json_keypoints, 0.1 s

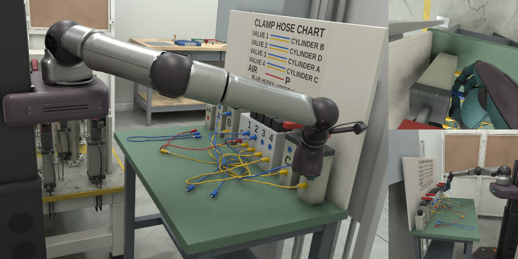R 620 -367 983, 54 75 -38, -15 -36 -92, 0, tips 12 37 105, 18 59 109, 7 45 62, -10 43 56, -22 42 50. Base. Camera -161 -1027 1393, 49 81 -33, 86 -50 7
{"arm": {"points": [555.3, -456.9, 1028.8, 621.3, -363.0, 992.4, 618.2, -370.1, 973.9], "thumb": [11.9, 37.5, 104.7], "index": [18.0, 59.2, 109.0], "middle": [6.6, 44.8, 62.4], "ring": [-9.9, 42.8, 55.7], "little": [-21.8, 41.7, 50.4]}, "base": [0.0, 0.0, 0.000]}

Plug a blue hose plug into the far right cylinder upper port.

{"arm": {"points": [553.9, -457.4, 1030.7, 620.3, -363.7, 994.6, 617.3, -370.8, 976.2], "thumb": [14.0, 41.9, 101.7], "index": [19.5, 52.2, 105.5], "middle": [6.6, 44.8, 62.5], "ring": [-10.0, 42.8, 55.6], "little": [-21.3, 41.7, 50.5]}, "base": [0.1, -0.1, 0.000]}
